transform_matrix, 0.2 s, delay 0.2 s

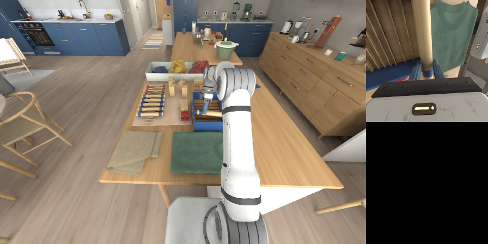R 627 52 1001, -41 9 -91, -91 -4 41, 29. Base. Head 3 46. Camera 5 154 1542, 70 3 -72, 5 -100 0
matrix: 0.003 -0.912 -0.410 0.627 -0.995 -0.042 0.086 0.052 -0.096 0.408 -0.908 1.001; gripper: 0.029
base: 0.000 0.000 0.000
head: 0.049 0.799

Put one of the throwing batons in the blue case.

matrix: 0.003 -0.912 -0.411 0.626 -0.995 -0.046 0.094 0.053 -0.105 0.408 -0.907 0.953; gripper: 0.000
head: 0.048 0.799
